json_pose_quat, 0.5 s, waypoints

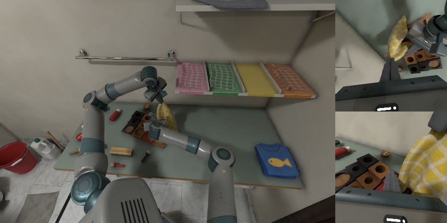R 588 402 62, 60 61 -51, 71 -70 0, 0. L 618 357 220, 38 12 -92, -92 11 -37, 2. Base. Camera 82 -110 834, 56 44 -71, 59 -80 -3
{"right": {"position": [0.588, 0.402, 0.062], "rotation": [0.191, -0.802, -0.335, -0.457], "gripper": 0.000}, "left": {"position": [0.618, 0.357, 0.220], "rotation": [0.186, -0.661, 0.722, -0.088], "gripper": 0.002}, "base": [0.000, 0.000, 0.000]}

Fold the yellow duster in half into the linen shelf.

{"right": {"position": [0.590, 0.402, 0.040], "rotation": [0.179, -0.816, -0.340, -0.431]}, "left": {"position": [0.620, 0.358, 0.219], "rotation": [0.185, -0.661, 0.722, -0.088], "gripper": 0.001}}
